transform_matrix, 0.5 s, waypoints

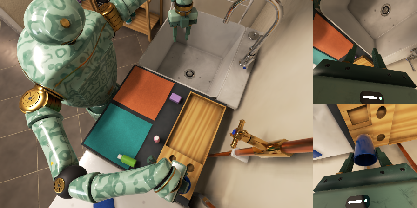R 697 -261 121, 36 -2 -93, 3 100 -1, 63. L 454 298 189, 10 -14 -98, 82 57 0, 45. Base. Camera 603 -226 745, -18 30 -94, 90 44 -3
right matrix: -0.933 0.031 0.358 0.697 0.026 0.999 -0.020 -0.261 -0.358 -0.010 -0.934 0.121; gripper: 0.063
left matrix: -0.556 0.824 0.105 0.454 0.812 0.566 -0.145 0.298 -0.179 0.004 -0.984 0.189; gripper: 0.045
base: 0.000 0.000 0.000

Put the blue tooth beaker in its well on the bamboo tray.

right matrix: -0.929 0.032 0.369 0.716 0.025 0.999 -0.024 -0.261 -0.370 -0.013 -0.929 0.103; gripper: 0.044
left matrix: -0.556 0.825 0.104 0.454 0.812 0.566 -0.146 0.298 -0.180 0.003 -0.984 0.189
